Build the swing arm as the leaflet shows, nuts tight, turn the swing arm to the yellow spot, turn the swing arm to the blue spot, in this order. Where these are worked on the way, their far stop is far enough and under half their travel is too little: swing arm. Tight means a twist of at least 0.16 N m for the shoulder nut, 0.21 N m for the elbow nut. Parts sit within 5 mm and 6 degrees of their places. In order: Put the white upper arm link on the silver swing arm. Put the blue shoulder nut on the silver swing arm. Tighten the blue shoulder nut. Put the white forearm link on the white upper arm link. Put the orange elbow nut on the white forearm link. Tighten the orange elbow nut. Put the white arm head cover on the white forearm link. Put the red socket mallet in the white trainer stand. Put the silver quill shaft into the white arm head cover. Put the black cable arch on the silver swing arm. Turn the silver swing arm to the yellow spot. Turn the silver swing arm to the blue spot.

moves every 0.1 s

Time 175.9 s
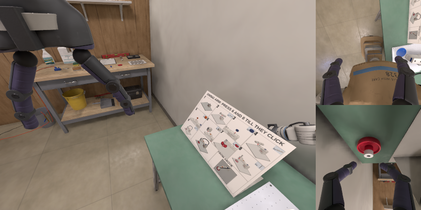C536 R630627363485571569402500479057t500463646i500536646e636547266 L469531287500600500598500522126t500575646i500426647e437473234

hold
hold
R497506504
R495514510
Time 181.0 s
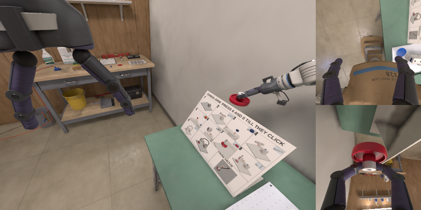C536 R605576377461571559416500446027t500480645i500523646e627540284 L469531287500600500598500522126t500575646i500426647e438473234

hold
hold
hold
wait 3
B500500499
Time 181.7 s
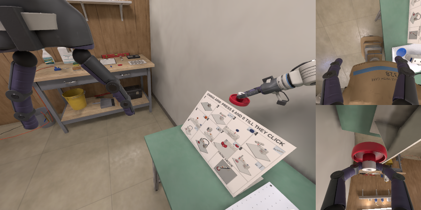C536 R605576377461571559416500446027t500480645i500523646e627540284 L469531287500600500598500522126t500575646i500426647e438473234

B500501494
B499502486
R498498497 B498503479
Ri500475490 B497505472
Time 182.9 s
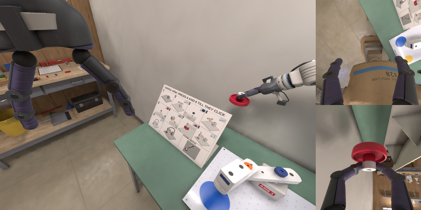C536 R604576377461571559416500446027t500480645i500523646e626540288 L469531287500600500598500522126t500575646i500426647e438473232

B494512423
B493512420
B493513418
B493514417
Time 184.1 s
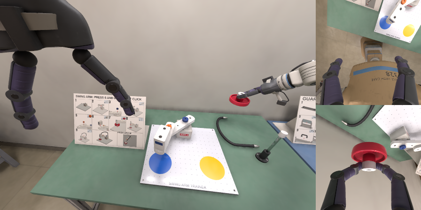C536 R604576377461571559416500446026t500480645i500523646e626540288 L469531287500600500598500522126t500575646i500426647e438473233

B494510433
B495510437
B495509442
B496508447
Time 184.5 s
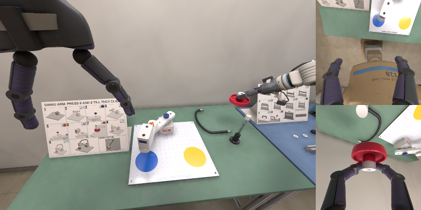C536 R605576377461571559416500446026t500480645i500523646e627540284 L469531287500600500598500522126t500575646i500426647e438473234

B496507455
B496506462
B497505468
B498504474
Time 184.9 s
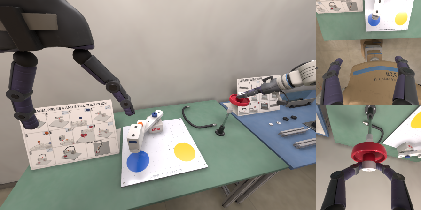C536 R605576377461571559416500446026t500480645i500523646e627540285 L469531287500600500598500522126t500575646i500426647e438473234

B499503482
B499502490
hold
hold
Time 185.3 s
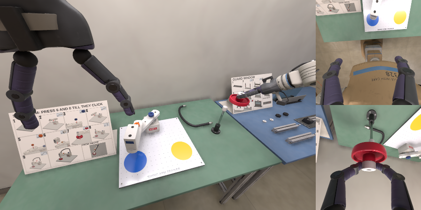C536 R604576377461571559416500446026t500480645i500523646e627540284 L469531287500600500598500522126t500575646i500426647e438473234

hold
R491501497
R482505496
R474509493
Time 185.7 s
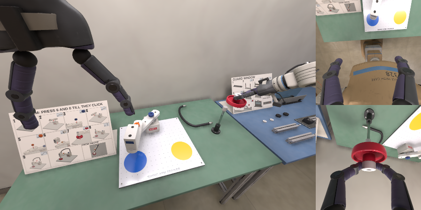C536 R600578376462571559416500446026t500480645i500523646e628541283 L469531287500600500598500522126t500575646i500426647e437473234

R467513491
R459516489
R455518488500499500500
R452519489
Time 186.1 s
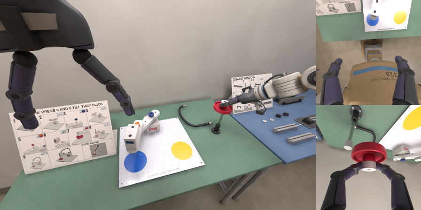C536 R582586372462571559416500446026t500480645i500523646e629545282 L469531287500600500598500522126t500575646i500426647e438473234

R452518490
R451518488t500515495
R452519487500499501500
R450519485
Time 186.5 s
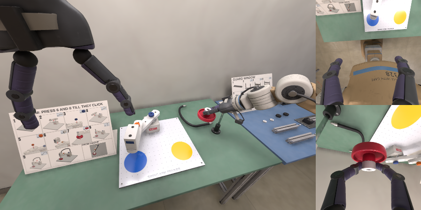C536 R561595368461571559416500445026t500480646i500523646e626549286 L469531287500600500598500522126t500575646i500426647e438473234

R451517484500499500500
R453517483e482510519
R455518483500499500500
R455517482
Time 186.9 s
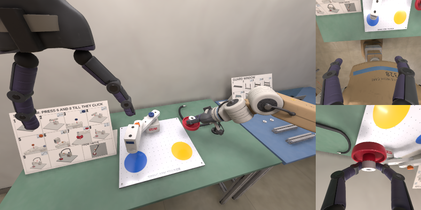C536 R544603362461571559417500444026t500480646i500523646e618554294 L469531287500600500598500522126t500575646i500426647e438473234

R455517481
R456517478
R457517476
R457517473
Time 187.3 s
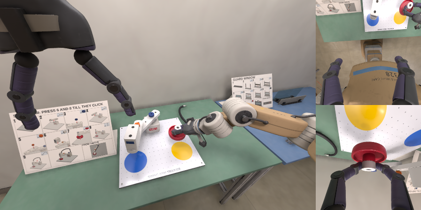C536 R523612352460571558417500444026t500480646i500522646e606562302 L469531287500600500598500522126t500575646i500426647e438473234

R456518471500499500500e462515517
R458519471
R460519472
R462518470
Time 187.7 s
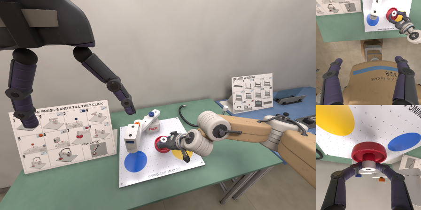C536 R505620341460571558418500443026t500480646i500522646e590568308 L469530287500600500598500521126t500575646i500426647e439473233

R462518466
R462518465
R462517467
R462517468e453517491
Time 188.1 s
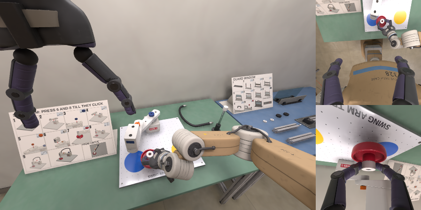C536 R491628328460571558418500443026t500480646i500522646e570578308 L469530287500600500598500521126t500575646i500426647e439473233

R462515473
R466512489
R473508507
R481503517499500500500
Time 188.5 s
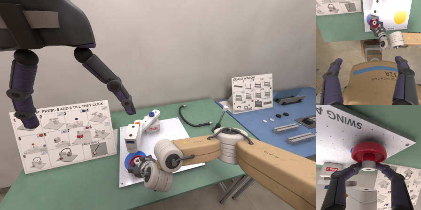C536 R477634324461571558417500444026t500480646i500522646e556579307 L469531287500600500598500522126t500575646i500426647e439473234

R486500518
R491498514
R494498511e497488505
R496499508
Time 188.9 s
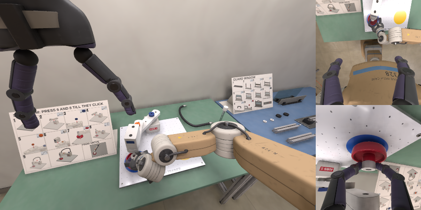C536 R472635330461572558417500444026t500480646i500522646e553574309 L469531287500600500598500522126t500575646i500426647e439473234

R497498506
R498498502
hold
hold
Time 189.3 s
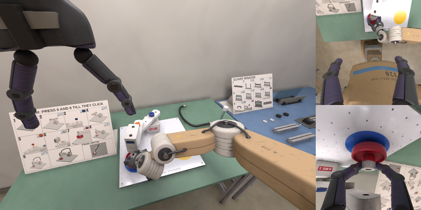C536 R471635332460572557417499444026t500480646i500522646e552573309 L469531287500600500598500522126t500575646i500426647e439473234

R500498500501500500500
hold
hold
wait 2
R501498498
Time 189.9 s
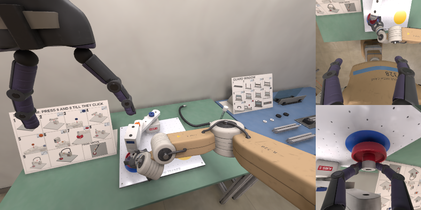C536 R471635332460571558417500444026t500480646i500522646e552573309 L469531287500600500598500522126t500575646i500426647e439473234

R503499498
hold
hold
hold
hold
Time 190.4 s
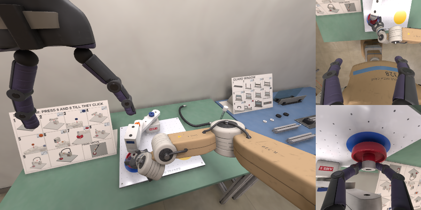C536 R471635332460571558417500444026t500480646i500522646e553573309 L469531287500600500598500522126t500575646i500426647e439473234

R501500499499500500500
R502501499
R502503500
R502503499
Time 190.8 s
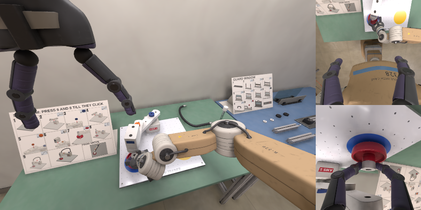C536 R472637332460572557417499444026t500480646i500522646e553573309 L469531287500600500598500522126t500575646i500426647e439473234

hold
hold
hold
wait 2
R500499499
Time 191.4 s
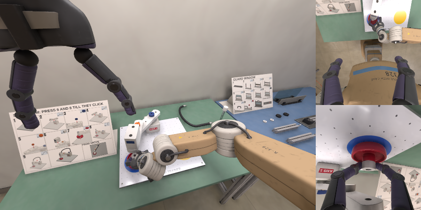C536 R472637332460572557417499444026t500480646i500522646e554573309 L469531287500600500598500522126t500575646i500426647e439473234

R500500500
R499500500
R499500499
hold
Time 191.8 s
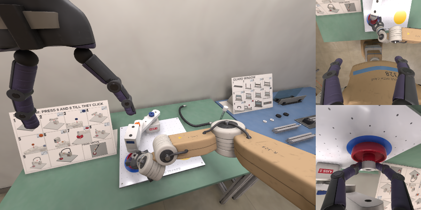C536 R472638332460572557417499444026t500480646i500522646e553573309 L469531287500600500598500522126t500575646i500426647e439473234

R500498499
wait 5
Rt500515495i500477491
R500499499t500507498i500489497
Rt500499500i500500501
Rt500498500i500502500
Rt500496500i500504500
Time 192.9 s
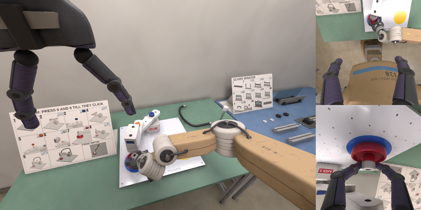C536 R472638332460572557417499444030t500478646i500524647e553573309 L469531287500600500598500522126t500575646i500426647e439473234

Rt500487500i500512500
Rt500485500i500514500
Rt500490500i500509500
Ri500503500
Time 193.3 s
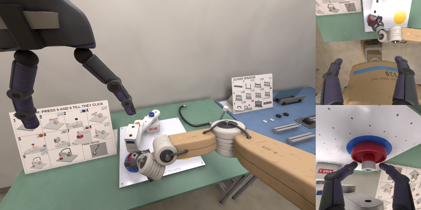C536 R472638332460572557417499444055t500464646i500536646e553573309 L469531287500600500598500522126t500575646i500426647e439473234

hold
hold
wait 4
R503496495
R508494489
